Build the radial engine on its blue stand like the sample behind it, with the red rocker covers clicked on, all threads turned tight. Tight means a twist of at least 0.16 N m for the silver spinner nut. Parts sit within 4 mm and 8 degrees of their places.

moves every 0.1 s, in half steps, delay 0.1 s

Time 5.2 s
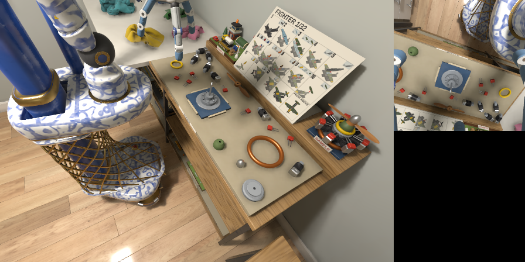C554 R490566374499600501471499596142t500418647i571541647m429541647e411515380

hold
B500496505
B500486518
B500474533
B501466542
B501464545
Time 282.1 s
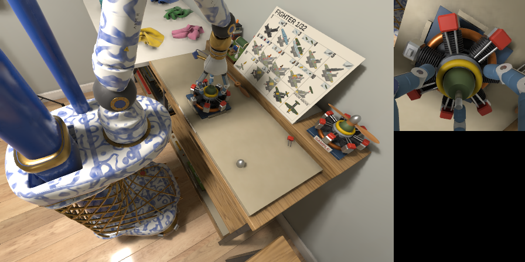C554 R529629401500600499590500543067t500458647i536521647m465521647e478516363

R522432522500528502500t500512500i490494500m511493500
R537444539500540502500t500511500i491495500m505497500
R552468552502546500500t500505500i496498500m504497500
R562500561502552500500t500501500
R564528563500556500500t500503499i495497498m507496498
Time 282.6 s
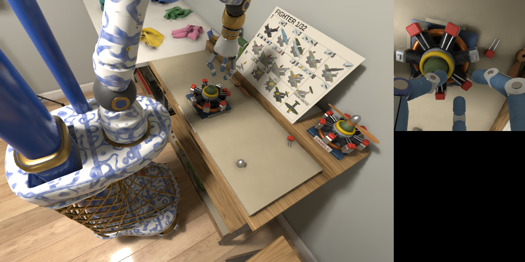C554 R539616411500600500599500511039t500473647i524514647m477513647e479516365

R556556556500552500500t500502500i498499500m501500500
R545574545502544498500t500503499i497498499m503498498
R528582528502532498500t500500501i500500501m498501501e548540534
R513582513500518498500
R506566504502508498500
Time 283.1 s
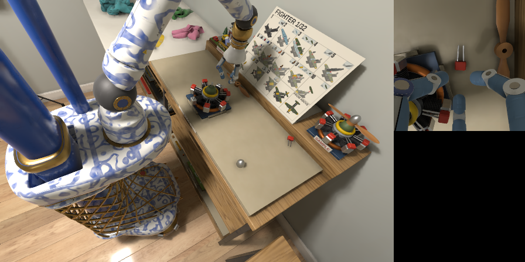C554 R550633423499600500596501472033t500475646i522512646m480512646e496528378

R500546502m499501500
R500524498
hold
hold
hold
R498512502500498500500
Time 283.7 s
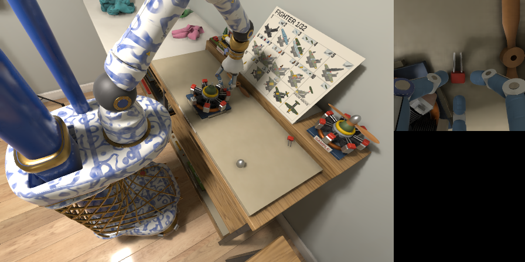C554 R551641423499600501595501470035t500475647i522512647m478513647e500532381

R496522502
R496524502498498500500
R498522500t500504500i497499500m502499500
R500514500t500506500i495498500m504497500
R502506500t500506500i495497500
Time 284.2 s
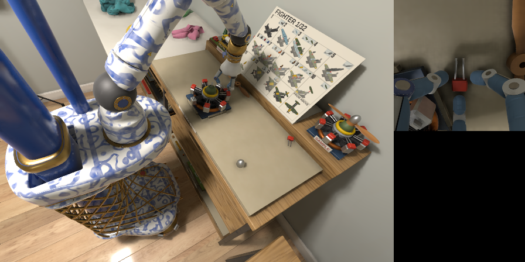C554 R550646423499600500596501471034t500476647i521512647m478513647e501534382

Rt500506500i495497500m504497500
Ri496497500m505498500
Rt500502499i499499500m501500500
Rt500506497i495497497m505497497
Rt500509496i491495495m509495495
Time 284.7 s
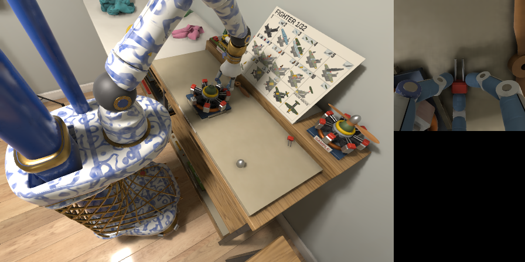C554 R550647424499600500596501471021t500482647i516509647m483510647e501534383

Rt500510496i489494494m511494494
hold
R500498500t500508497
R500496500m510493495
R500482500
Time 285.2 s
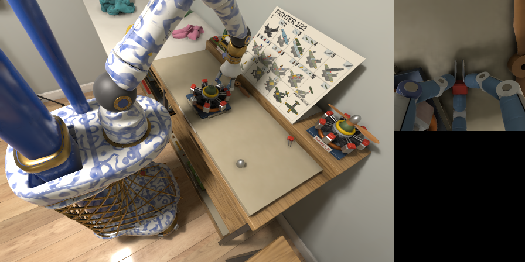C554 R550647423499600500596501471018t500484646i515508646m484509646e501534383

R498464498
R496440498500504500500
R494422496500512500500
R483412487500526500500
R470412476500538500500
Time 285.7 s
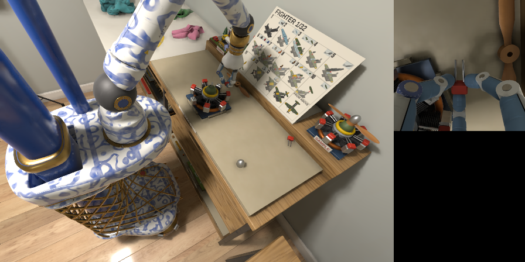C554 R550635423500600500594500467018t500484647i514508646m484509646e496529379

R454420465500550502500
R443430456500560502500t500508496i490496495
R438444449500566500500
R430460445500568502500
R426476440500568502500
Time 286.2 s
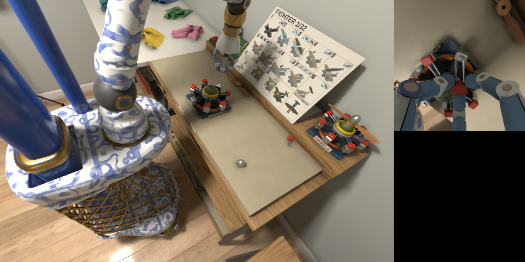C554 R537614413500600501568500426018t500484646i514509646m484509646e478517369

R424492438498568502500
R426516440498564502500
R432540445500558502500
R447560458500548502500
R464570471498536502500
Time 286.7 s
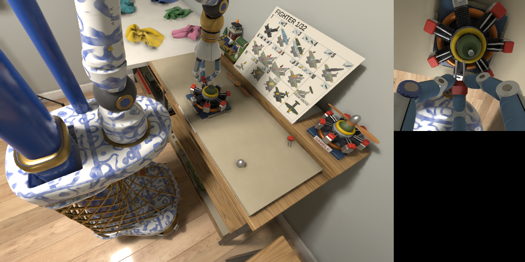C554 R517616397500600501513501401018t500484646i514509646m484509646e460512355

R483564487498522502500
R494546496500510500500
R498524498
hold
R500500500500500500500
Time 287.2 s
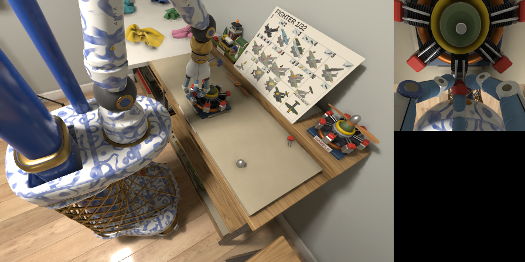C554 R512630393499600500494500400018t500484646i514509646m484509646e463512358

Rm511494495
hold
R500508502500502500500
R500516502500504500500
R500518502
R500514500500502500500m512494494
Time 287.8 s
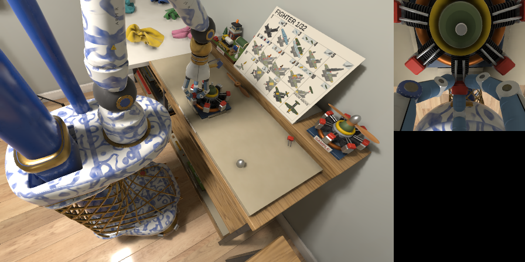C554 R512632393499600500493500400018t500484646i514509646m484509646e465512359

hold
R500504500
hold
hold
Rt500505498i492497497m509495496
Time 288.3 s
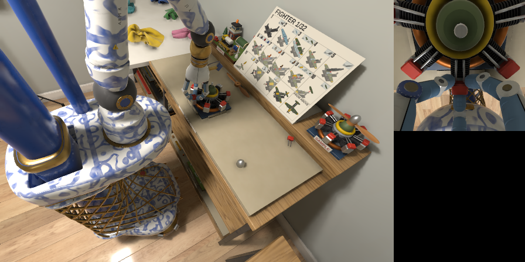C554 R512634393499600500492500400018t500484646i514509646m484510646e466513360

Rt500502499i497499499m503498499
Rt500499500i501500500m499500500
R500500500t500499500i501500500m499501500
Rt500498500i501501500m499501500
Rt500498500i502501500m498501500
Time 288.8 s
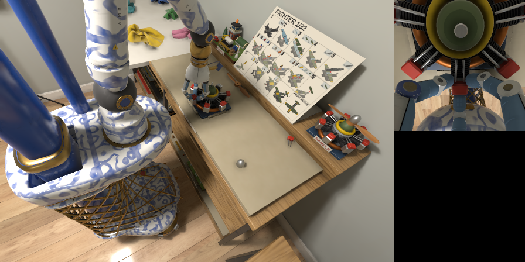C554 R512633393499600500492500400022t500483646i516510646m482510646e466513360

Rt500497500i503502500m498501500
Ri502501500
Rt500497500
Ri501500500
R500496500t500503500i499499500m502498500
R500482500t500505500i497498500m504497500
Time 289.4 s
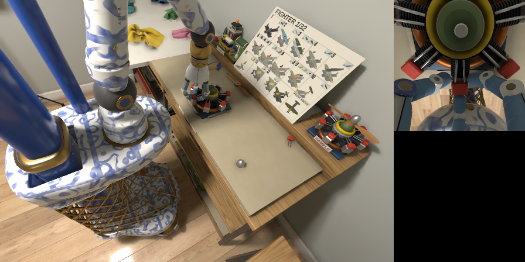C554 R512633393499600500492500400028t500478646i518511646m481512646e466513360

R504466498500498500500
R519456491500492500500t500504500i497498500m504498500
R539456483500484500500t500501500i499499500m502499500
R566466475500472500500t500504498i495497498m506497497
R587476466500462500500t500501500i500500501m501500500
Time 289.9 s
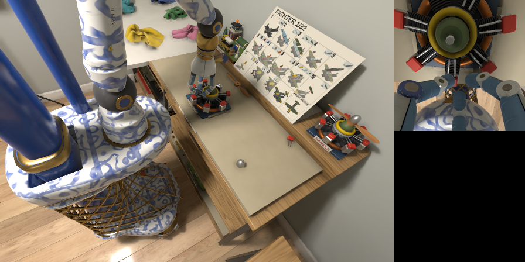C554 R518624391499600501501501400017t500484646i515509646m485508646e463512357

R597488463498452500500t500503499i497498499m504498499
R597496461498442500500t500505498i494496497m506496497
R595502461500436500500t500499500i499499500m499500500
R593506463500432498500t500497502i502501502m497501502
R591508463500430498500t500496502i503502502
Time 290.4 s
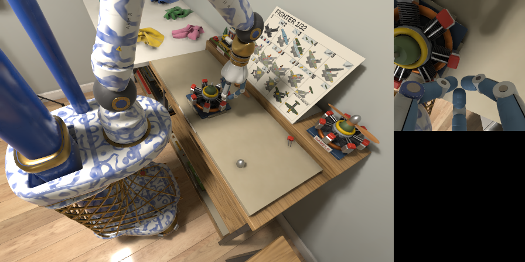C554 R544622381498600501550501414008t500488645i511506645m490506644e477515361

R589510464500428498500
R587512466500428498500
R587514466500428498500
R587516464500428498500
R589518464500428498500
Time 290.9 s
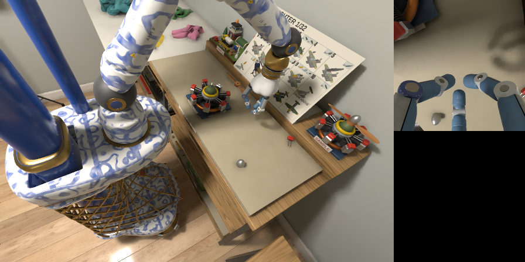C554 R569625371498600501593502464014t500485647i513507646m487507647e496524361

R591520465500432498500e570550471
R593522465500434498500
R593526463500440498500
R591530465500446498500
R585532468500458498500
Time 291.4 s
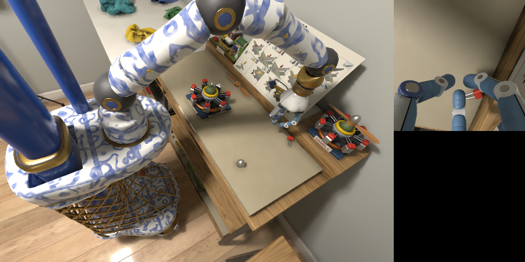C554 R594631361498600501597501525014t500485647i513507646m487507647e516539354

R574534471500468498500
R556530480500480498500
R535522487500490496500
R516512495
hold
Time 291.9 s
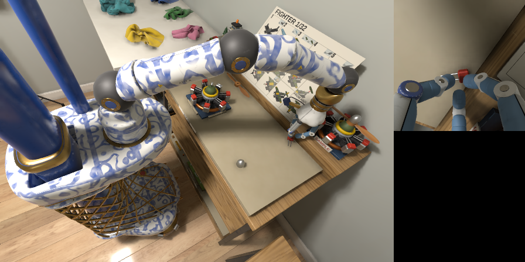C554 R609639355499600501589500545014t500485647i513507646m487507647e530559350

hold
hold
R500512502t500503500i498499500m503499500
R502524502t500505500i496498500m505498500
R502526502t500505500m505497500
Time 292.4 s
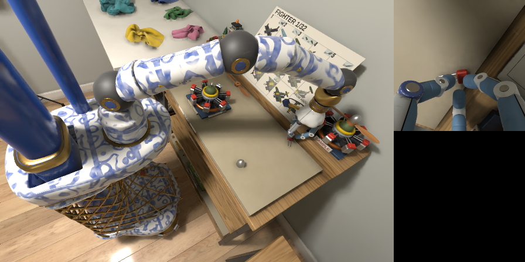C554 R609641356500600501589500545012t500486647i512507646m488507647e530560350

R500518500t500505500i496498500m505497500
R492510497t500505500i496498500m505497500
R486504493t500505500i496498500m505497499
R483502491t500504500i496497500m503498500
R479502488500500502500t500503498i497498498m503497498
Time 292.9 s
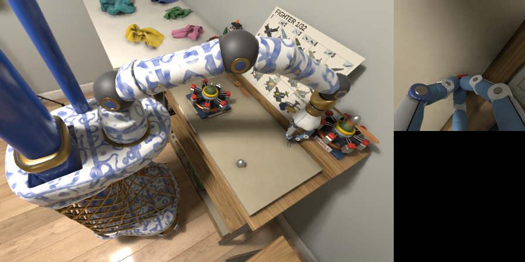C554 R608644355500600501589499545000t500492648i508505647m494504647e530560350

R475504488t500506497i494497497m506496497
R475504488
R481502491i494497497m506496497
R488502493
R494498498
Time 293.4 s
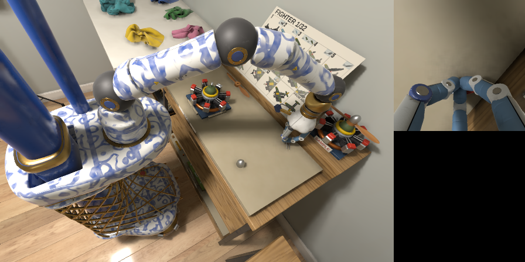C554 R602644352500600501589500545000t500493647i507504647m495504647e527553348

R498494498t500505498i495497497m505496497
R500488500t500499498i500499498m500499498
R500486500t500489499i508504499m491505499
R502490500500512500500t500482500i514508500m484509500
R504496500500526500500t500484500i514508500
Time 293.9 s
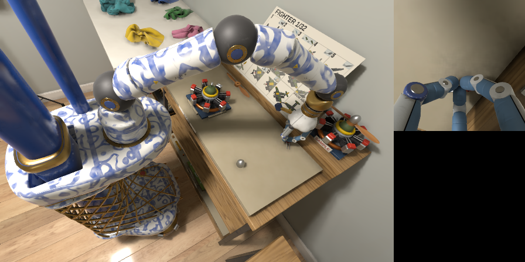C554 R602642352500600501590500544008t500487646i511506646m491506646e526552348

R504500502500532500500t500491500i509505501m490505500
R506498504500532500500m496502500
R506498502500530500500
R506500500500528500500
R502500500500518500500
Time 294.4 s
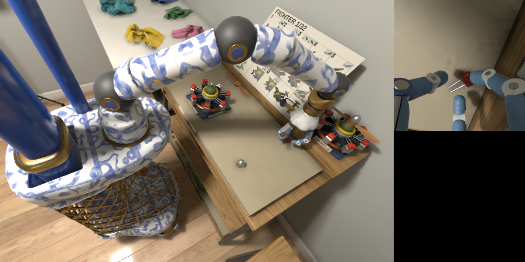C554 R604642352499600501599500516035t500474647i522512647m478513647e527553350

hold
R500498500
hold
Rt500503500i497499500m503498500
R502496502500498500500t500508500i495498500m505497500
R504490504500494500500t500510500i495497500
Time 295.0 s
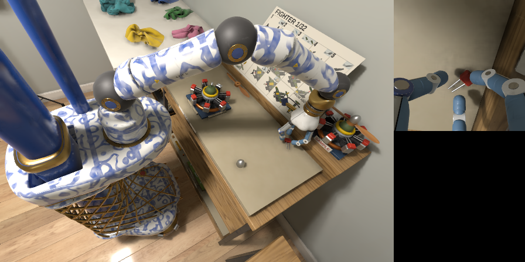C554 R604641352499600501599501511034t500475647i521512647m479512647e527553350

R508488507500490500500t500505500i495497500m505497500
R510488507500488500500t500504500i495497500m505497500
R512492507500490500500t500503499i496498498m504498498
R510498507500492500500t500507497i492495496m508496496
Rt500500501i499499500m501499500
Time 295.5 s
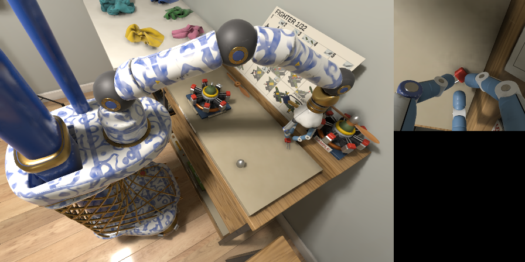C554 R606639354499600501598500519016t500485646i514508647m486508646e528555350

Rt500498501
hold
Rm499501501
R500502500500498500500t500497500i503502500m497502500
R502510496500488500500t500492500i507505500m493504500
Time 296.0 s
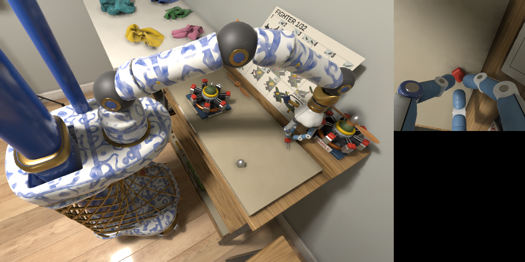C554 R607639354499600501598500521014t500485647i513507646m487507646e528556351

R503516492500478500500i507504500m493504500
R502512494500482500500
hold
hold
hold
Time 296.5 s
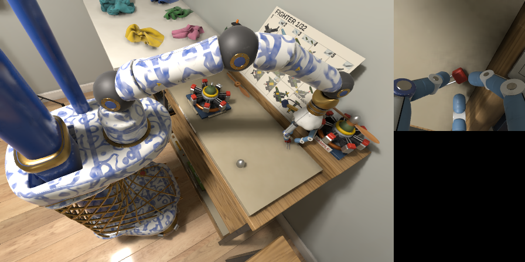C554 R607641353499600501595500532030t500477647i520511646m480511646e529558350

R498510500
R498522500
R500526500
R500520500t500503500i498499500m502499500
R500512500t500505500i496498500m504498500
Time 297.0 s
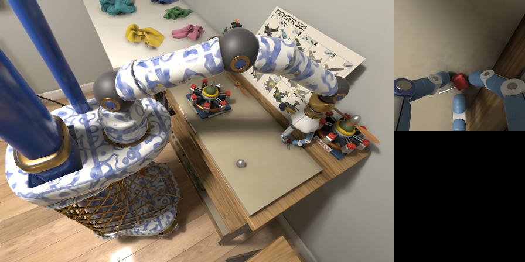C554 R607646353499600501595501532030t500477647i520511647m480511647e530559350

R500506500t500505500
Rt500505500i496498500m504498500
Rt500502499i498499499m502499499
Rt500504498i494496497m506496497
Rt500507497i490494495m510494495
Rt500508497i490494495m510494495
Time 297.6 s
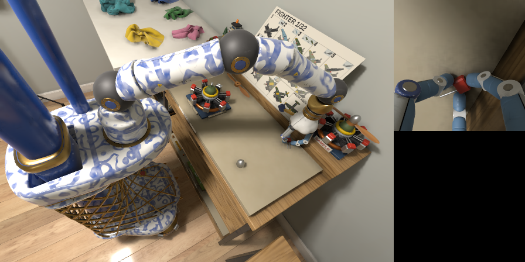C554 R607647353499600501595500532020t500483646i516509646m484509646e530559350

hold
R498498500
R496482502
R489466509500502500500i490494495
R470456530500504500500
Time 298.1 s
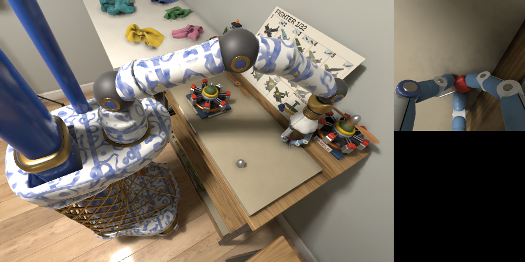C554 R607646353499600501595500532018t500484646i515509646m485508646e529558350

R450452549500506500500
R437454562500510500500
R431460567500514500500
R427468571500516502500
R425472571500516502500
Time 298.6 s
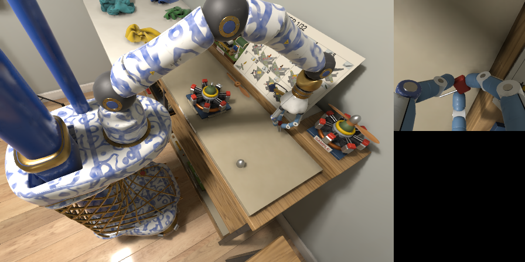C554 R593634367500600500597500525018t500484646i515509646m485508646e518541356

R425474571500518502500
R425478573500518502500
R425482573502518502500
R427484573502518502500
R425486573500518502500m510496496
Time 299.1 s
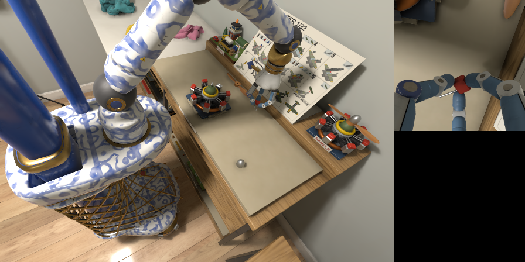C554 R572628386500600500600500508018t500484646i515509646m485508646e503528364

R424490575500518502500
R424496575500516500500
R425502573500514500500
R429508569502510502500
R438514560502508502500
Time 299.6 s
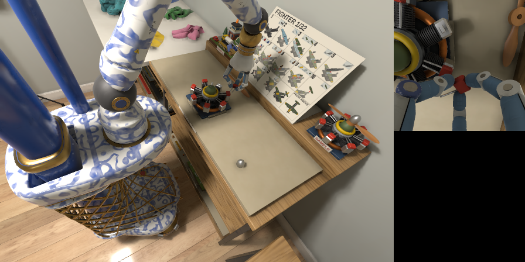C554 R553626404500600500600500493018t500484646i516509646m485509646e490522371

R455518545
R470518528500502500500
R487512513
hold
hold
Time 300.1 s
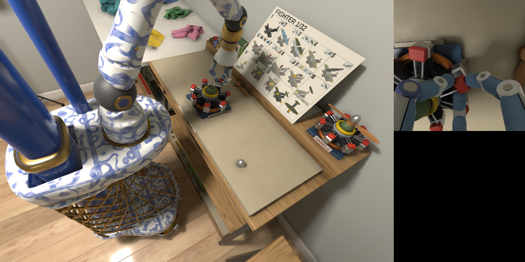C554 R540630417500600500599500488018t500484646i516509646m485509646e487522375

hold
R498508498500504500500
R496516498500506500500
R498516498500504500500
R500514498
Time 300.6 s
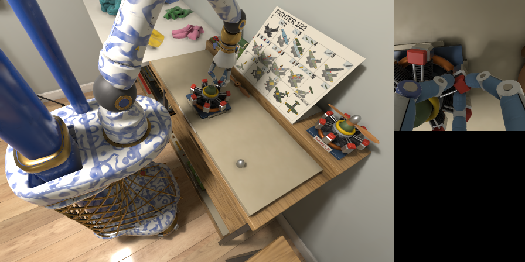C554 R540632416500600500599500485018t500484646i516509646m485509646e488522375

hold
R500502500
hold
R500502500
Rt500505498i492496497m507497497
Rt500502499i497499499m502499499
Rt500499500i501500500m499500500
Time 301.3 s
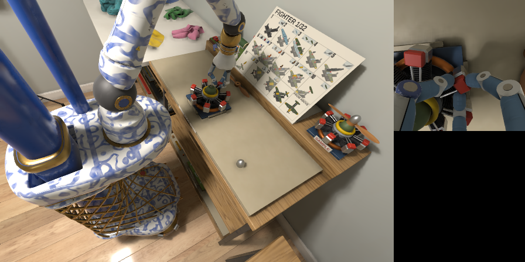C554 R540634416500600500599500485018t500484646i516509646m485509646e488523376

Rt500498500i501500500m499501500
Rt500498500i502501500m499501500
Rt500498500m498501500
Rt500497500i502501500m498501500
Rt500497500m498501500
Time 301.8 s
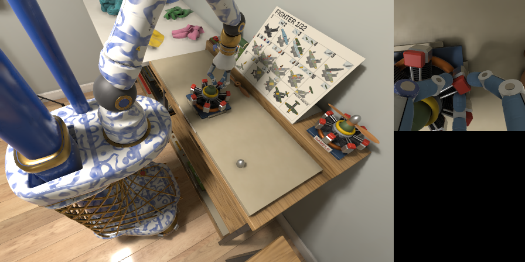C554 R540634416500600500599500485025t500480646i518510646m483510646e488523376

Ri501501500m498501500
hold
R500496500t500499500
R500484500
R502470502t500502500i498499500m502499500
R512464507500496500500t500504500i496498500m504498500
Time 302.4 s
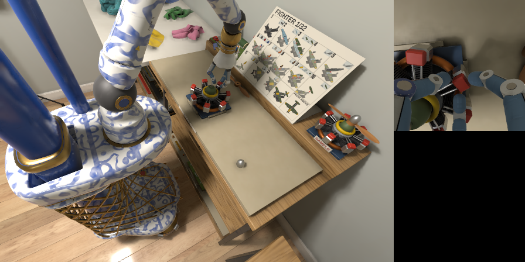C554 R540632416500600500599500485029t500478646i519511646m481511646e488522375

R525468518500488500500t500504500i496498500
R546486531500474502500t500504500i496498500m504498500
R565504545500462502500t500501500i499499500m501499500
R576520552500450500500t500504499i495497498m505497498
R576530552500444498500t500501500i498499500m501499500
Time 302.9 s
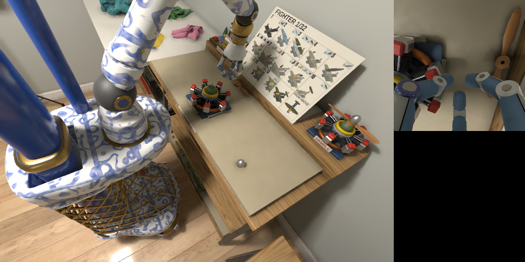C554 R551628424498600500600502508019t500483646i515508647m485509646e494527378

R569538547502450498500t500501499i497499499m502498499
R559544540502460498500t500504498i494497497m505497497
R540540527502472498500t500500501i499500500m500500501
R525532516500486498500t500502500i497498499m503499499
R512518507500494498500t500504498i495497497m506497497
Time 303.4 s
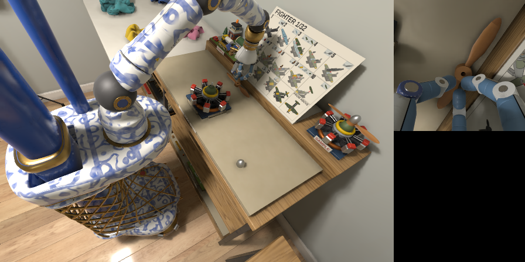C554 R567638435499600500590501544010t500486646i510506645m489506645e509543386

Rt500499501i503501502m498501502
Rm496502503
Rt500497502
R500502500t500501501i499500501m501499501
R498512502t500505500i496498500m505497500
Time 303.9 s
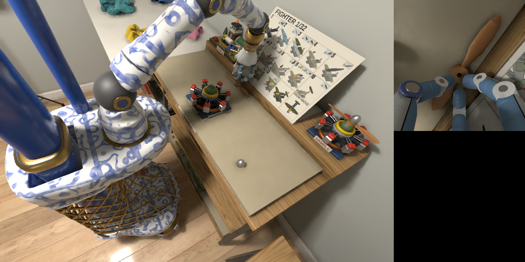C554 R568639435499600500589501545013t500485647i512507646m488507647e511545387

R498524502t500505500i495497500e510510497
R498526500t500506500i495497500m505497500e510510497
R500520498t500505500i495497500m505497500
R496508498t500505500
R492506495t500503498i496498497m505498497
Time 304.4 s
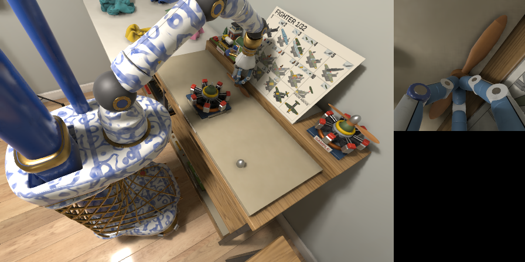C554 R567644435500600500589500545000t500492647i507504648m493504648e512547387

R490508493t500505496i492495494m508495494
R489508491t500508496i490494494m510493494
R489506491i490494495
R491504491500500502500t500508497i489493495m511493495
R494502496t500508496i489493494m511493494
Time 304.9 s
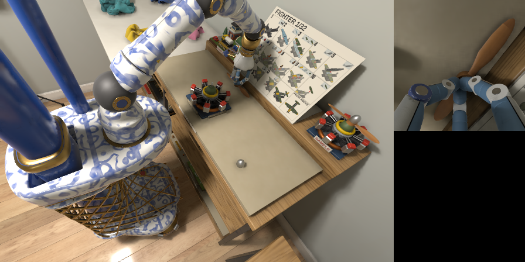C554 R565644434500600500589500545000t500493647i506504647m494504647e511545386

R498498498t500507496i490494494m510494494
R500492500t500500498i497498497m502498497
R500486500t500486499i511506499m489506499
Rt500477500i520512500m480512500
R500496500t500479501i520512501m480512501
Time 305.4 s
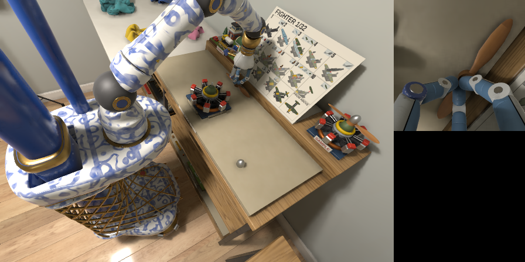C554 R565642433499600500589501545009t500485646i510505646m490506646e510544385

Rt500488500
R500498500
hold
hold
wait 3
R500498502500498500500
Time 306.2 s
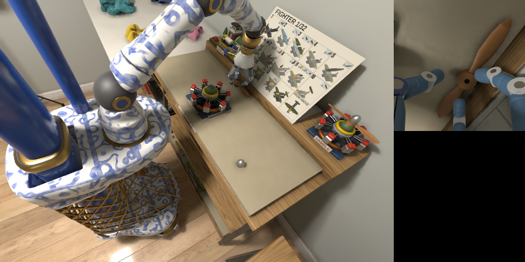C554 R565642433499600500589501545047t500469646i528516647m473516647e510543385

hold
R500500500
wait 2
R502496500t500502500i496498499m504498499
R502494502t500508500i492495499m508495499
R502494502t500511501i489494500m511493500
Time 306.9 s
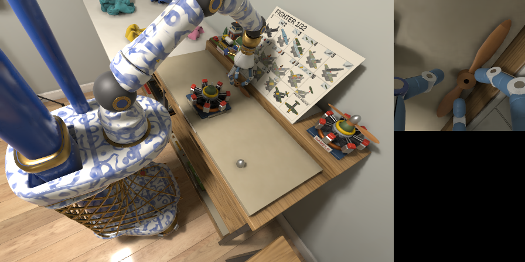C554 R565642434499600500589501546046t500469646i527515647m473516647e510544385

R502494502t500512500i490494500m510494500
R504492502500502500500t500502499i498499499m502499499
R506492504t500506498i493496497m507496497
R506492504t500504500i496498500m503498500
R506494504t500503499i496498499m504498499
